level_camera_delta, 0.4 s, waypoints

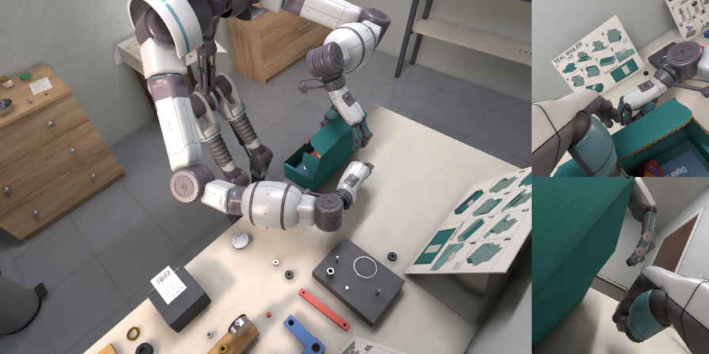R 234 856 686, 39 73 56, 54 -67 50, 0, tips 17 56 150, 28 62 154, 6 64 154. L 172 731 750, -7 99 7, -74 -10 66, 110, tips 21 12 151, 30 -118 155, 6 -118 154. Base. Camera 907, -8 77 63, 99 10 0

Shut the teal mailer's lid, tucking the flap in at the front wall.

R500500500t507519491i500484493m501491495 L500500500500500500490t500490502i500500500m500499500 B500500500
